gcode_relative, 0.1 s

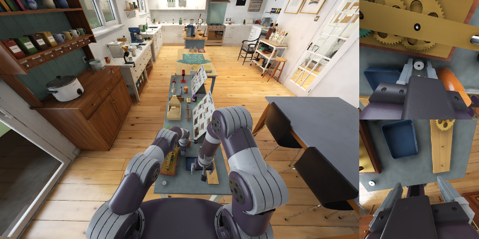R 325 -131 133, 0 0 -100, 0 -100 0, 94. L 528 -29 19, 0 0 -100, 99 -16 0, 34. Base. Camera 25 -1 868, 72 0 -70, 0 -100 0

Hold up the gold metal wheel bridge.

T2 G91 G1 X0.0 Y-0.2 Z2.5 A0.0 B0.0 C0.0 S39.7
